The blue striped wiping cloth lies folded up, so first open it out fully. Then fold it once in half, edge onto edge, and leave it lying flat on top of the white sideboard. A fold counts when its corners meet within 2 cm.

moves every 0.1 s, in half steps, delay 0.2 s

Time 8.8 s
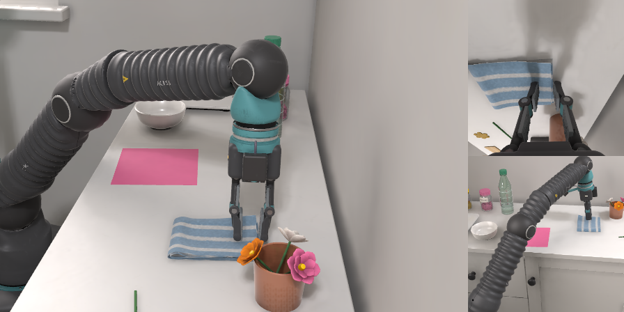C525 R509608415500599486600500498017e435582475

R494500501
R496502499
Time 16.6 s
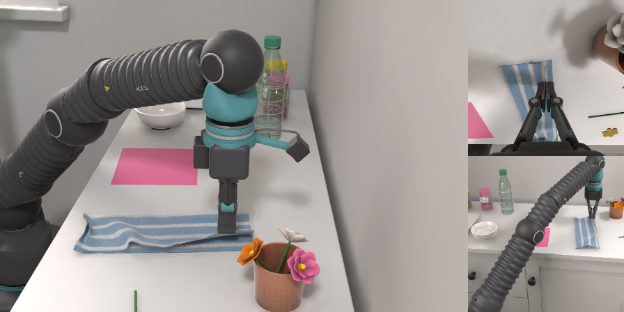C525 R501602411500600500501500400000e435586468

R494436561478498500500
R493444580472496498500
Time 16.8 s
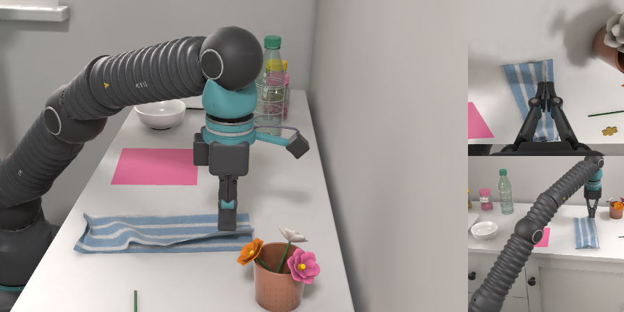C525 R501600412500600498501498400000e434585469

R492462596468496497500
R491486601465496498500
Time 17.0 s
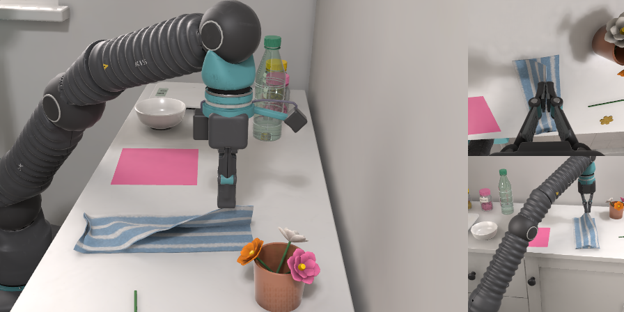C525 R500594418500600491501491400000e431579476

R489512600465494498500
R490534595468494497500
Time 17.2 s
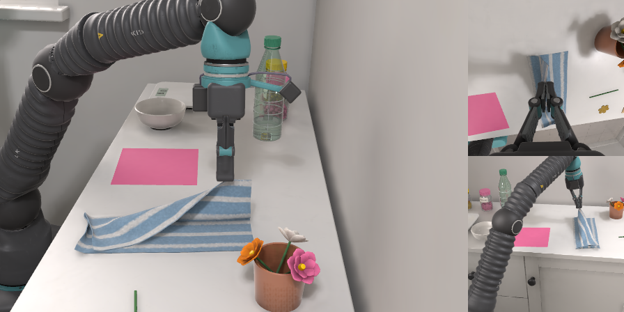C525 R499589429502598480503479402000e423570488

R493558580474496499500
R493570566478498500500
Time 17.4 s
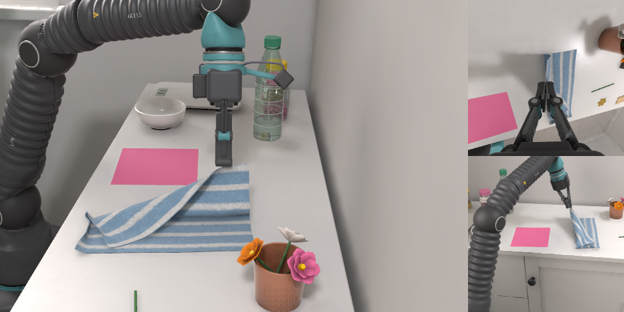C525 R498590439503594467505466406000e413563499

R496566544486498500500
R498552528493498500522
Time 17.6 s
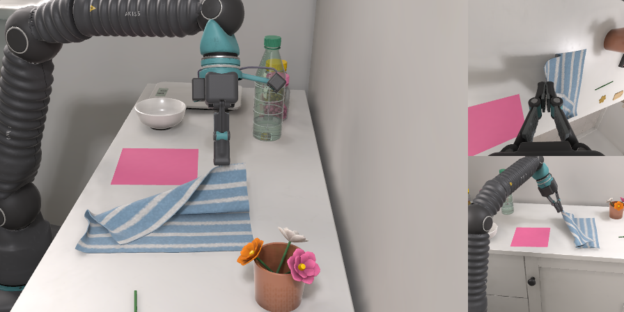C525 R498596449504590457506457410000e406560506

R498530510
hold
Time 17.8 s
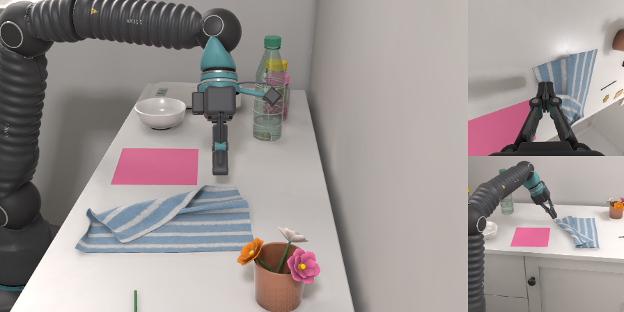C525 R497603454504587451507451413000e402559509

hold
hold
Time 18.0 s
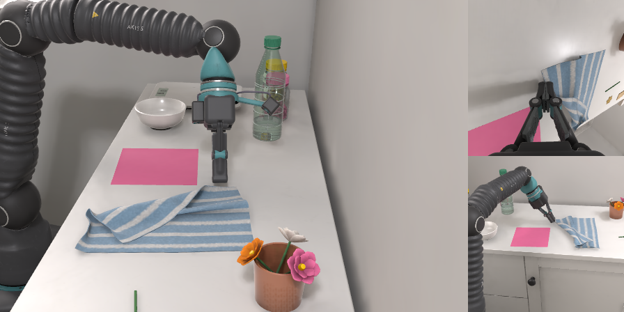C525 R497607455504586450507450414000e401558509

hold
R502500501
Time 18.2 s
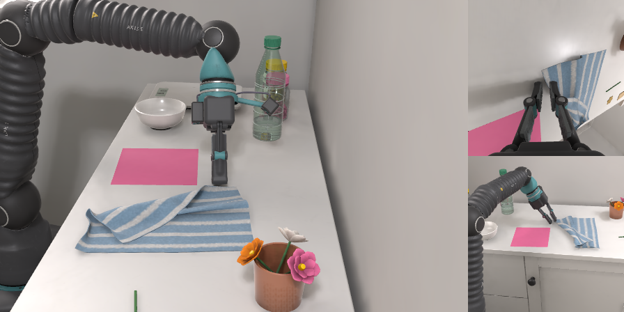C525 R497607455504587450507450414020e401558509

R500486510
R497468518502500501503
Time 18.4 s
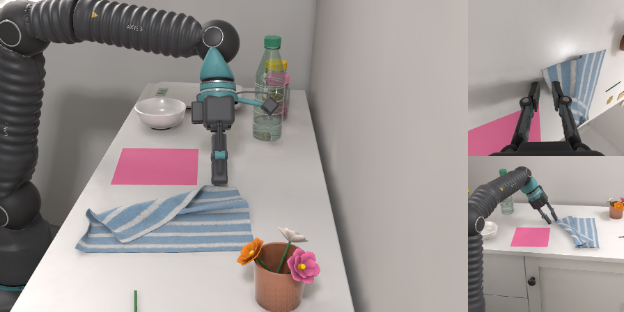C525 R497607455504587450507450414022e401558509

R487454501521494505500
R479452474543486508506
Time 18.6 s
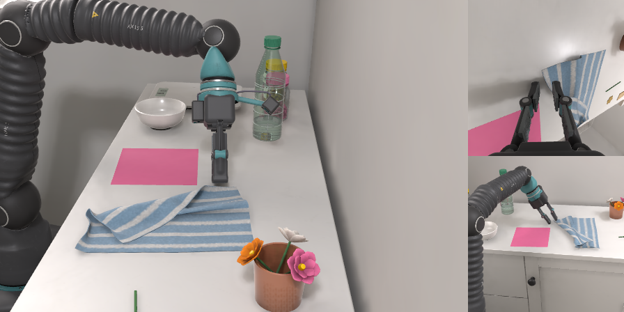C525 R497606456504587450507450414022e401558509

R471456453554480510500
R470464445554476510508
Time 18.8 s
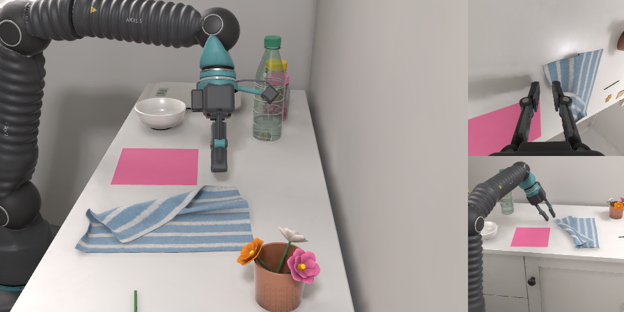C525 R496601457504590456509455411022e401558509

R461474429545470509500
R453484414533464508500
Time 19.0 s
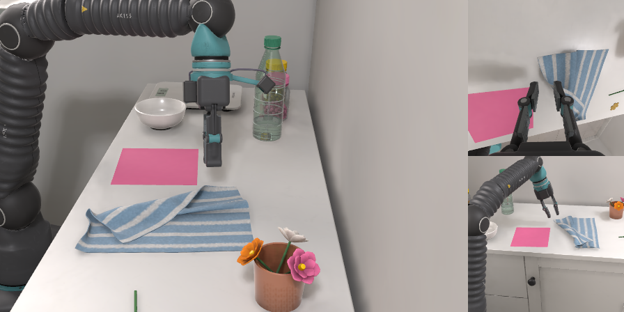C525 R493596452503597474517474405028e404560504

R445492404518460505500
R443502400506458502500
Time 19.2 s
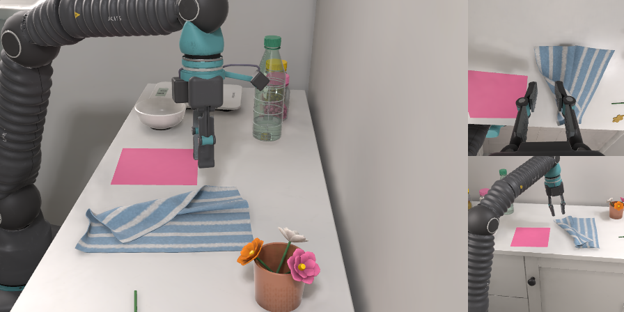C525 R489593445502600492528491404030e408562498

R442506401500456500500
R442510401499456502500
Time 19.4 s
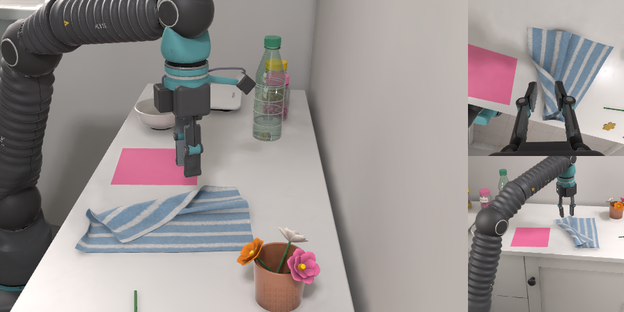C525 R483592435501600500542500409030e410564491

R448512413499462502500
R460514431499468502500
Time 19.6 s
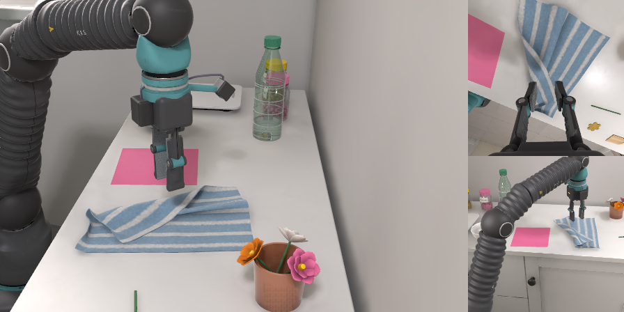C525 R477593424501600501556500417030e409565487

R476508461497480501500
R490504486
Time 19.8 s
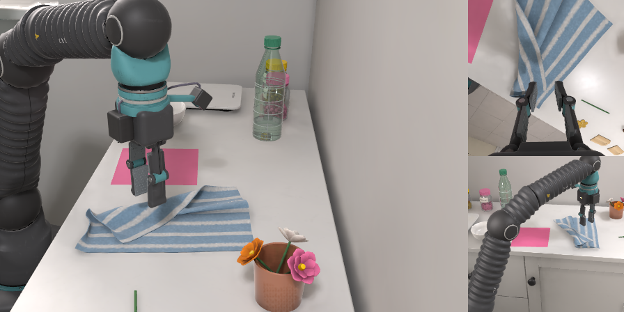C525 R471594415501600501568500426030e409566482

hold
hold
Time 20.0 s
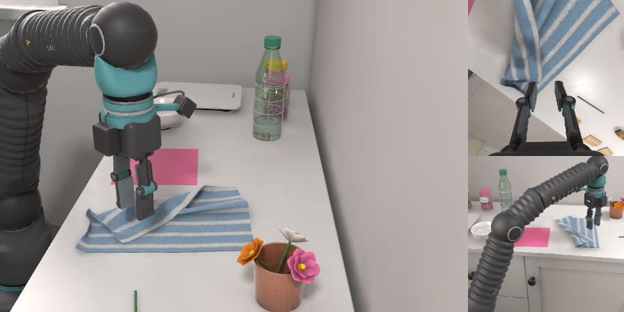C525 R468595410501600501574500432030e409567480

R496518512499504502500
R491538520499506502500
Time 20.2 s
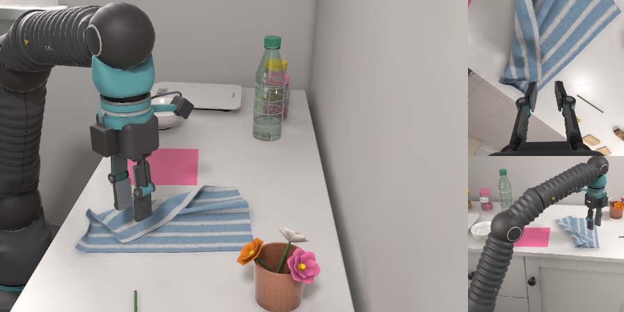C525 R468595410501600500574500433030e408567480

R488548524500506500500
R491548520500506500500
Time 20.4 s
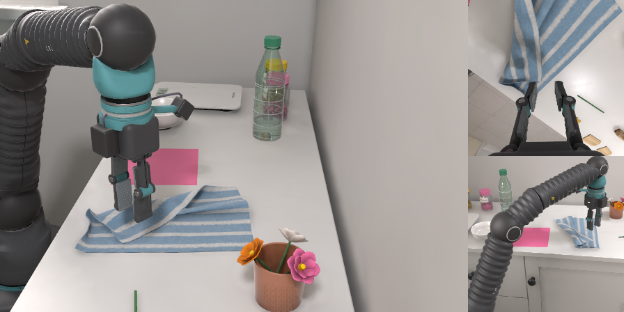C525 R468597411500600500573500432030e408566481

R495540514
R498528506500500500488
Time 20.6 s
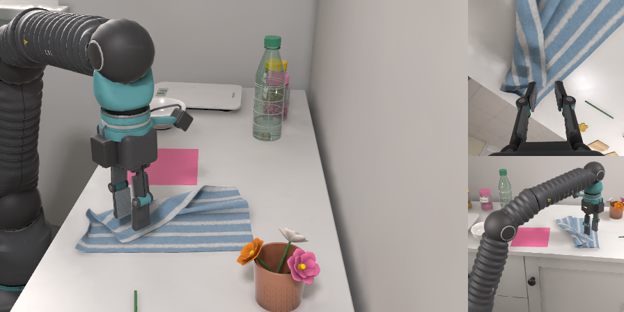C525 R466602413500600500572500430030e405564485

R497514501
R496504502500500500478
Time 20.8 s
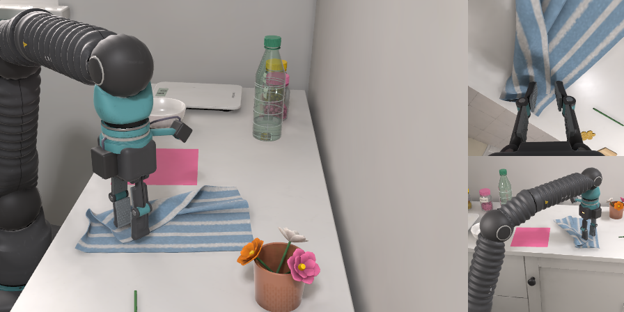C525 R466607415500600500571500429030e403563487

hold
R498502503500500500470
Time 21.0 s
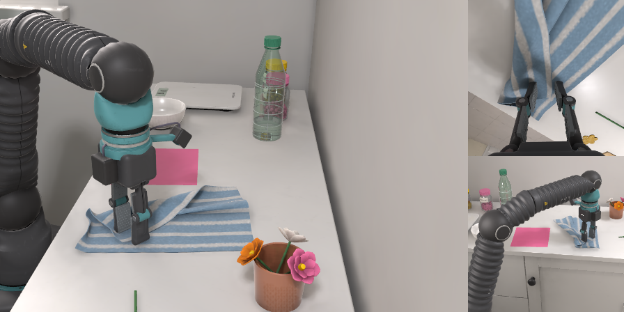C525 R466608415500600500571500430030e403563487

R498502503
R495500504
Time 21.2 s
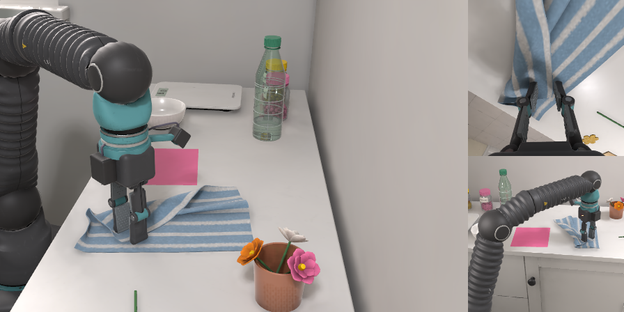C525 R465608415500600500571500429022e403562488

R495500504
hold
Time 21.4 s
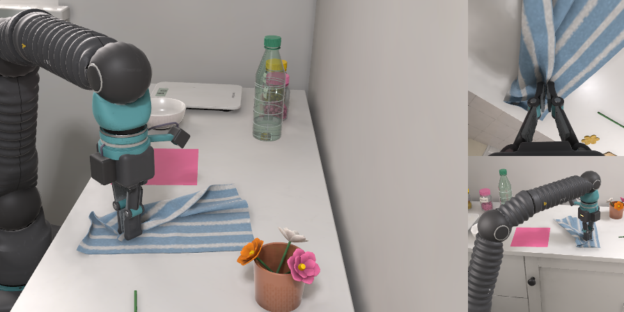C525 R465608416500600500571500429002e402562488

R498500503
R497496505
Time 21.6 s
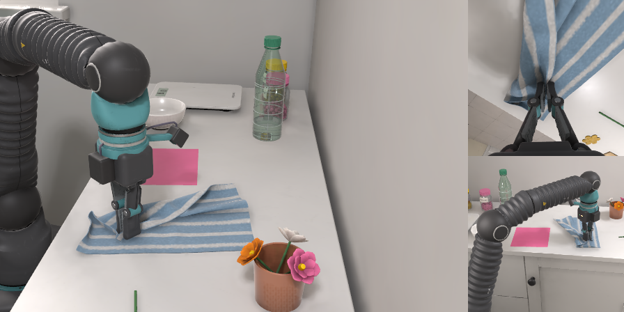C525 R464608416500600500571500429002e402562488

R494476505
R493460507
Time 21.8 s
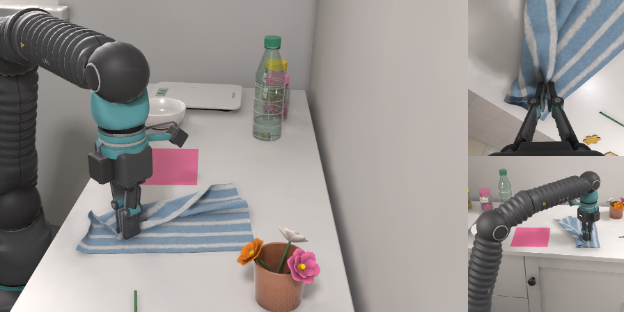C525 R464608416500600500571500429002e402562489

R494468505
hold
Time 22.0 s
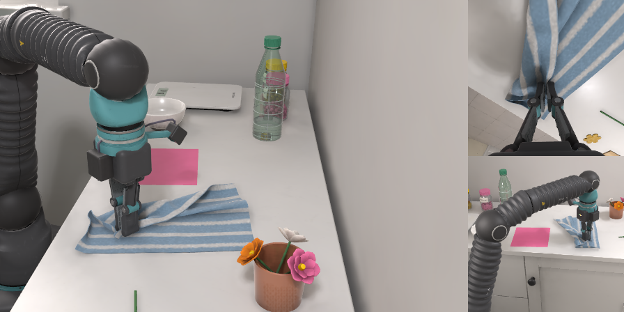C525 R464606417500600500571500429002e401562489

hold
hold
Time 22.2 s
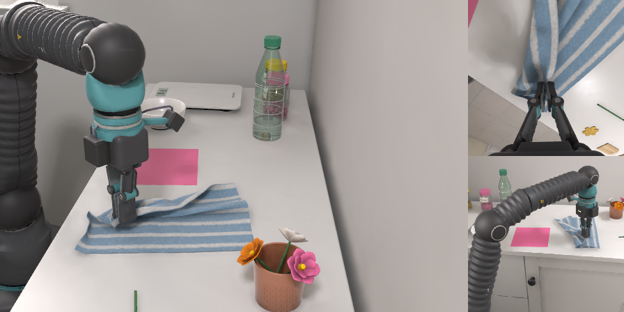C525 R463602418500600500571500429002e401561490

R501496503498502499500
R493474517492514494500
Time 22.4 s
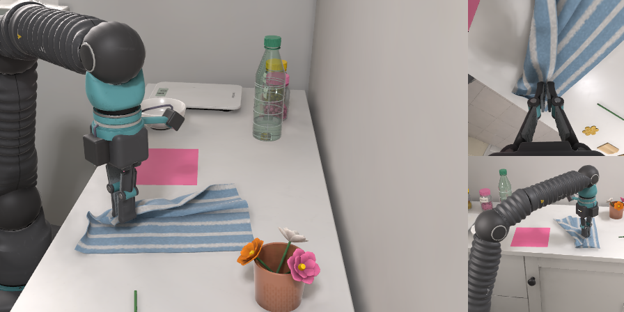C525 R463602418500600500571500429002e401561489

R484452537484526491500
R476448559475538487500
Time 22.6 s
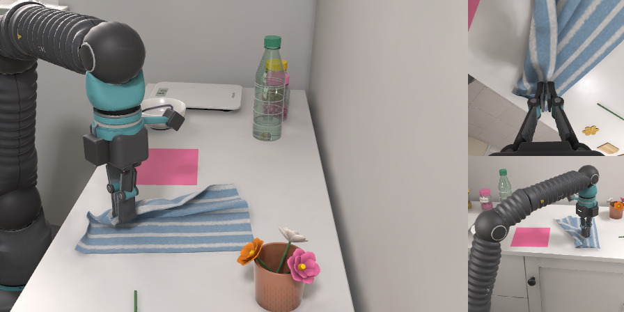C525 R463602418500600500570500429002e401561490

R473460571471546482500
R468480578468550476500
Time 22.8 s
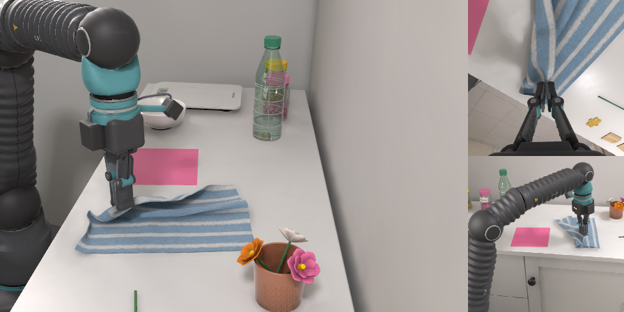C525 R461597421503600494563493423002e397559495

R468504578471550472500
R470536574473548472500
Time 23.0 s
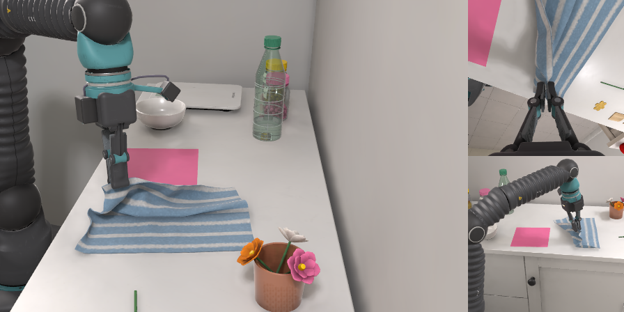C525 R459593429507598482549481415002e388557506

R474560565476542471500
R483564546484528477500
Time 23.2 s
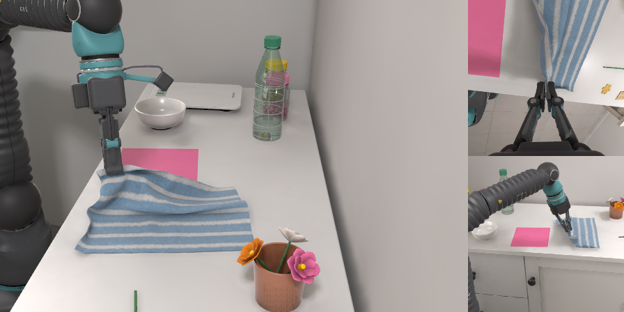C525 R455593437512594469530466411002e376556517

R489552526492516487519
R496530509
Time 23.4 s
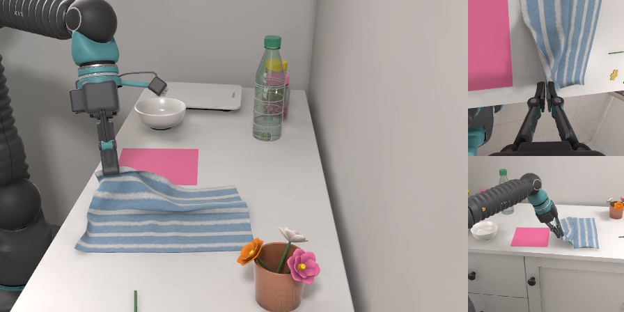C525 R453600445516589457511456411002e365557525

R501510503501502498500
hold
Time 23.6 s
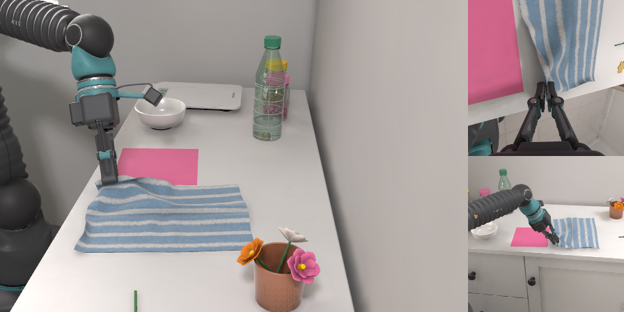C525 R451605448518586453503452412002e360558527

R500500500
hold
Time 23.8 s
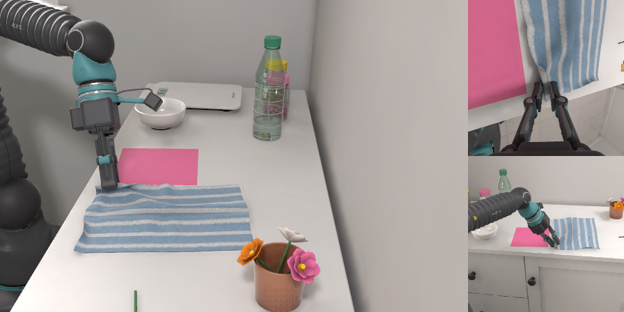C525 R451607448518586453502452412019e360558527

R499496502
R496478512502500501500
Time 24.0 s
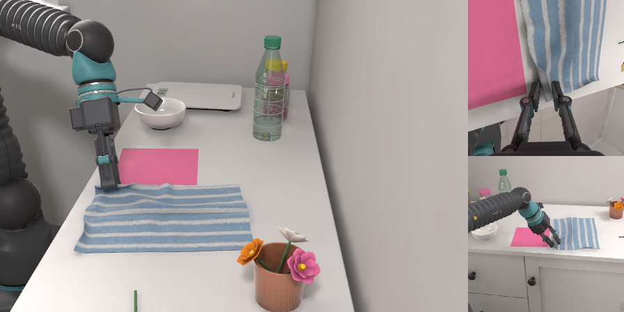C525 R451607448518586453502452412021e360558527

R495460521508500503505
R490454515528500512500
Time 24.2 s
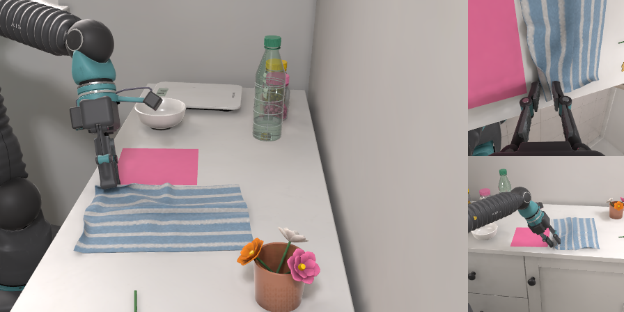C525 R451606448518587453502452412022e360558527

R488456504551500521508
R486464495563500524500
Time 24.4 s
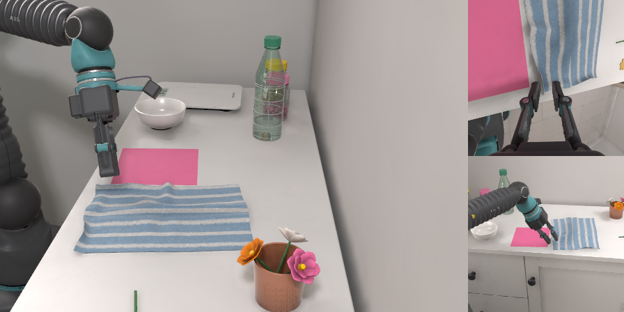C525 R450601451516589457503456410022e359558528

R486474493562500523500
R493486493539500515500
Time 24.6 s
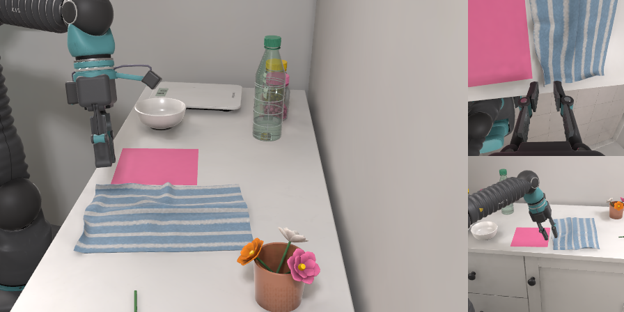C525 R449596451509597477505476403029e366557524

R498496496515500506500
hold
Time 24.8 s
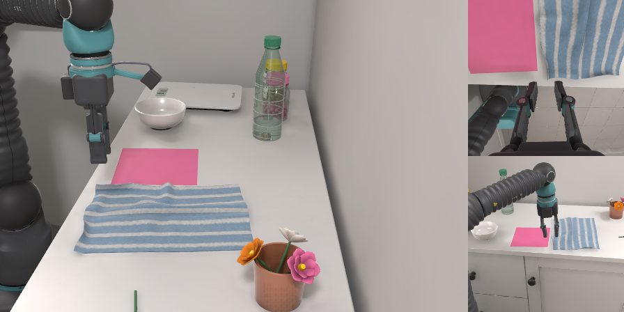C525 R448594450502600497506497400030e376556518

hold
R508522496499498502500
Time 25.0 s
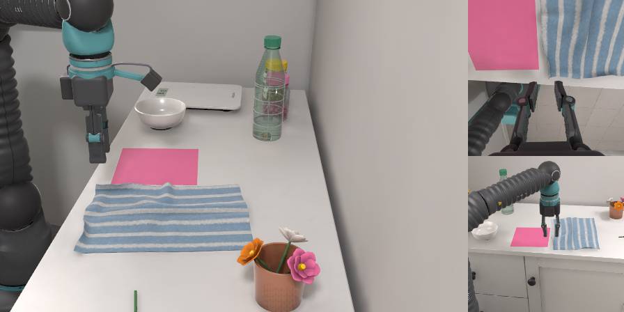C525 R447594450501600500506500400030e379556515

R518542491499496502500
R521556490500494500500
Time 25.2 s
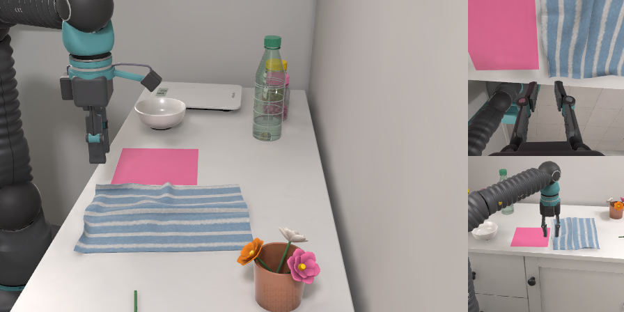C525 R447594450501600500506500400030e379556515

R517556490
R509546494500498500500
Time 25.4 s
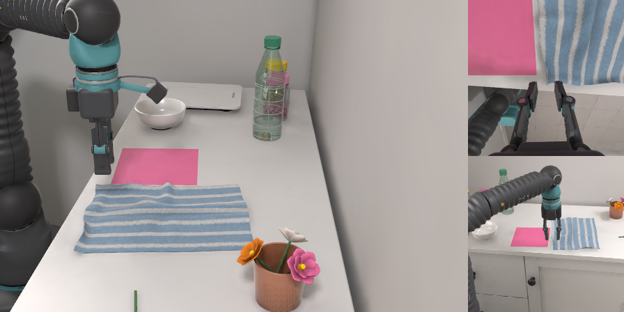C525 R450600449500600500508500400030e380556514

R504530498500498500487
R501514498
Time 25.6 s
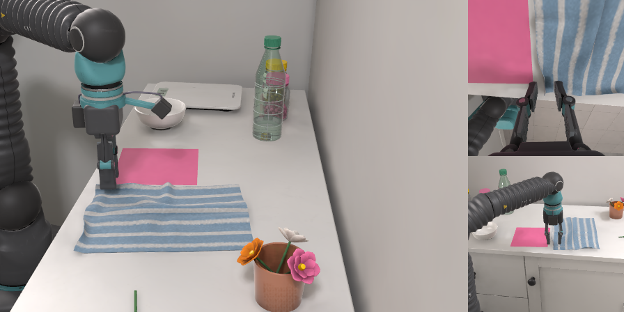C525 R451606448500600500510500400030e381556513

R499504497500500500478
R501500496
